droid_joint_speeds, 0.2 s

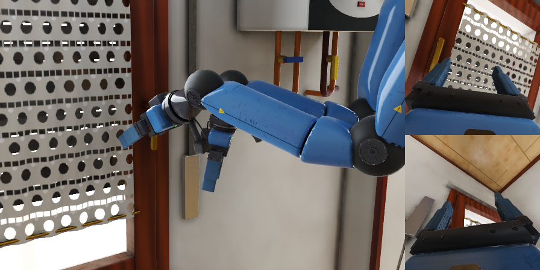R joints -11 8 102 -2 -99 10, 512 -139 993, 19 0 -98, -1 100 0, 94. L joints -20 16 93 20 -53 -13, 652 -58 1112, 68 -53 -51, 55 82 -14, 94. Torso joints 830. Camera 376 947 1324, 14 -97 -20, -99 -15 1

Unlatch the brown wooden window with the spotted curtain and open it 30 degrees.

[0.15, -0.35, 0.17, 0.03, 0.33, -0.13, 0.00, -0.21, -0.10, -0.32, 0.54, 0.90, -0.68, 0.00, 0.000]
